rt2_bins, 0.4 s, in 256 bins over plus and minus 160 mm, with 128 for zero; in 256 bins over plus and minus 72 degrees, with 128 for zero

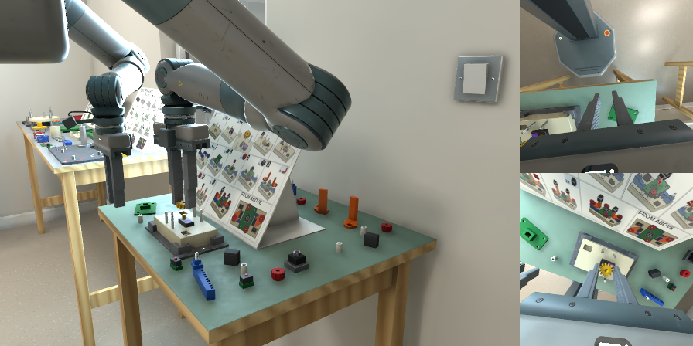R 331 -26 89, 0 -1 -100, 25 -97 1, 33. L 239 164 56, 0 0 -100, -5 100 0, 28. Base. Camera -1 -801 367, 55 80 -25, 83 -56 0

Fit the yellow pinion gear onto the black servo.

0 128 130 120 128 128 128 201 128 128 128 128 128 128 199 128 128 128
